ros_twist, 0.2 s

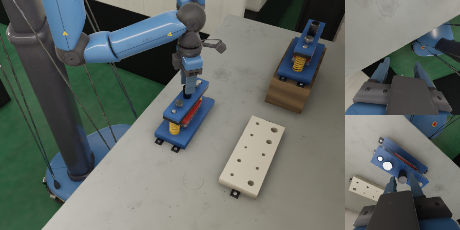R 366 -227 160, 0 0 -100, -18 98 0, 37. L 418 126 147, 0 0 -100, -97 -25 0, 68. Base. Camera 249 -937 789, 7 68 -73, 100 -9 0

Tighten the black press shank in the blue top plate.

right_twist: {linear: {x: -0.039, y: 0.008, z: 0.066}, angular: {x: 0.00, y: 0.03, z: 0.13}}
right_gripper: {position: 0.060}
left_twist: {linear: {x: 0.000, y: 0.000, z: 0.000}, angular: {x: 0.00, y: 0.00, z: 0.00}}
left_gripper: {position: 0.068}
cmd_vel: {linear: {x: 0.000, y: 0.000}, angular: {z: 0.00}}
